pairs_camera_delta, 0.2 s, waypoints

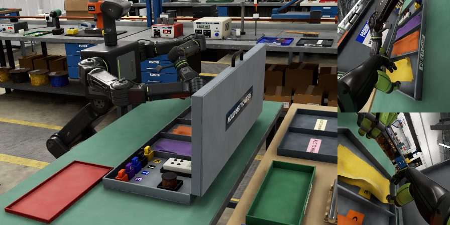R 242 -10 1762, 51 75 41, 40 -63 66, 40, tips 15 19 124, 24 74 125, 6 74 125, -10 40 66, -21 39 60. L 111 -73 1890, 36 91 20, -20 -13 97, 35, tips 15 -23 124, 24 -73 125, 6 -73 125, -10 -40 65, -21 -39 59. Base. Camera 679, -5 -94 -34

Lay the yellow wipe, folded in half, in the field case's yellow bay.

R: position x=+22 y=+9 z=+8 rotation rx=+0.1 ry=+1.8 rz=-2.0 grip=+1 thumb thumb_x=+0 thumb_y=+0 thumb_z=+0 index index_x=+0 index_y=+0 index_z=+0 middle middle_x=+0 middle_y=+0 middle_z=+0 ring ring_x=+0 ring_y=+0 ring_z=+0 little little_x=+0 little_y=+0 little_z=+0 | L: position x=-1 y=+8 z=-11 rotation rx=-2.7 ry=-8.5 rz=-1.1 grip=-3 thumb thumb_x=+0 thumb_y=+1 thumb_z=+0 index index_x=+0 index_y=+2 index_z=+0 middle middle_x=+0 middle_y=+2 middle_z=+0 ring ring_x=+0 ring_y=+0 ring_z=+1 little little_x=+0 little_y=+0 little_z=+1 | base forward=+0 left=+0 turn_left=+0.0
